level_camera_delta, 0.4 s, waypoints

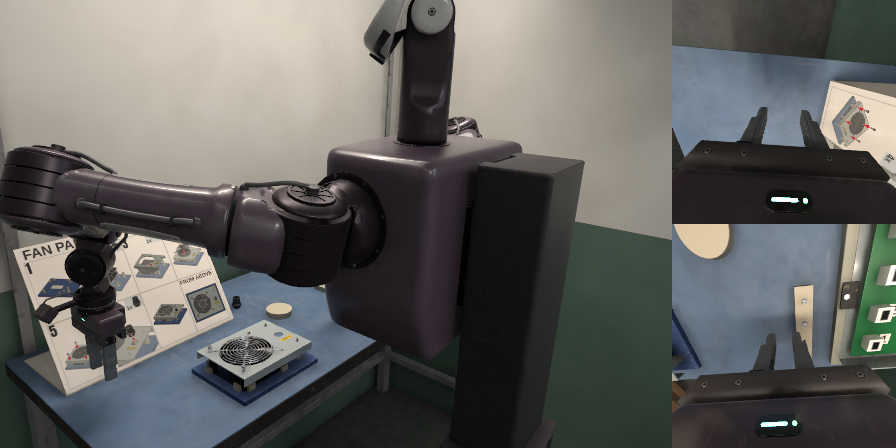R 34 546 1199, 0 100 -1, 64 0 77, 22. L -416 540 829, 0 100 0, -77 0 64, 45. Base. Camera 622, 1 29 96, 100 -3 0

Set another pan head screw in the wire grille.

R519536531501500500500 L500500500 B500500500
